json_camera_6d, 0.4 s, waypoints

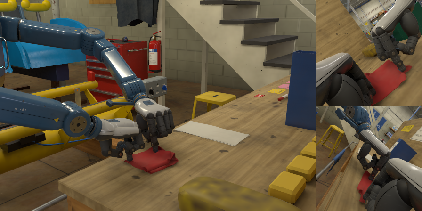R -98 172 1089, 26 83 49, 69 -52 51, 0, tips 30 62 114, 24 70 177, 9 62 105, -14 57 94, -31 55 85. L -8 149 1165, 22 97 -13, -44 22 87, 0, tips 30 -63 114, 25 -67 176, 9 -62 106, -14 -57 94, -32 -55 85. Camera 1345, -1 -96 -28
{"right": {"position": [-0.098, 0.172, 1.089], "rotation": [-0.674, -0.202, 0.711, 0.690, -0.517, 0.507], "gripper": 0.000, "thumb": [0.030, 0.062, 0.114], "index": [0.024, 0.070, 0.177], "middle": [0.009, 0.062, 0.105], "ring": [-0.014, 0.057, 0.094], "little": [-0.031, 0.055, 0.085]}, "left": {"position": [-0.008, 0.149, 1.165], "rotation": [-0.870, 0.137, -0.474, -0.440, 0.218, 0.871], "gripper": 0.000, "thumb": [0.030, -0.063, 0.114], "index": [0.025, -0.067, 0.176], "middle": [0.009, -0.062, 0.106], "ring": [-0.014, -0.057, 0.094], "little": [-0.032, -0.055, 0.085]}}

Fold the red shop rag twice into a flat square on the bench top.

{"right": {"position": [-0.103, 0.163, 1.099], "rotation": [-0.676, -0.203, 0.709, 0.689, -0.516, 0.509], "gripper": 0.000, "thumb": [0.030, 0.062, 0.114], "index": [0.024, 0.068, 0.177], "middle": [0.009, 0.062, 0.106], "ring": [-0.015, 0.057, 0.094], "little": [-0.031, 0.055, 0.085]}, "left": {"position": [-0.021, 0.139, 1.153], "rotation": [-0.869, 0.142, -0.473, -0.439, 0.216, 0.872], "gripper": 0.000, "thumb": [0.030, -0.063, 0.114], "index": [0.024, -0.067, 0.176], "middle": [0.009, -0.062, 0.106], "ring": [-0.014, -0.057, 0.094], "little": [-0.031, -0.055, 0.085]}}
